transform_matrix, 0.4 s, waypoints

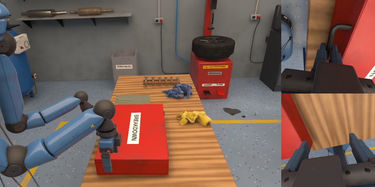R 528 48 229, 0 0 -100, 0 -100 0, 94. L 356 420 88, 33 3 -94, 94 8 33, 13. Base. Camera 737 -565 834, -12 88 -45, 99 11 -4
right matrix: 1.000 0.000 0.001 0.528 0.000 -1.000 0.000 0.048 0.001 0.000 -1.000 0.229; gripper: 0.094
left matrix: -0.087 0.939 0.334 0.356 0.996 0.083 0.027 0.420 -0.002 0.335 -0.942 0.088; gripper: 0.013
base: 0.000 0.000 0.000

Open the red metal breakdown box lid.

left matrix: -0.083 0.936 0.343 0.356 0.997 0.078 0.027 0.420 -0.002 0.344 -0.939 0.088; gripper: 0.008
